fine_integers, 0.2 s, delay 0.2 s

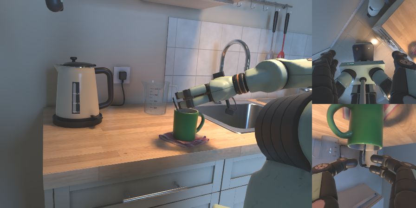R 344 -576 134, 92 -12 -38, 14 99 1, 30, tips 0 -28 159, 15 25 160, -15 25 160. L 449 -42 356, 0 0 -100, 0 -100 0, 152, tips 0 92 177, 15 -91 178, -15 -91 178. Camera 160 179 290, 33 -92 -23, -93 -35 6
34414,-57571,13378,1365,19537,-839,3020,0,-2765,15902,1517,2531,16011,-1517,2480,15967,44869,-4179,35564,-31413,1,11,15230,0,9205,17655,1517,-9064,17799,-1517,-9064,17799

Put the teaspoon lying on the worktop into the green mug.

30140,-57040,17477,1358,19530,-841,3034,0,-2756,15904,1517,2526,16002,-1517,2492,15958,44829,-4159,35586,-31416,1,1,15230,0,9206,17655,1517,-9064,17799,-1517,-9064,17799
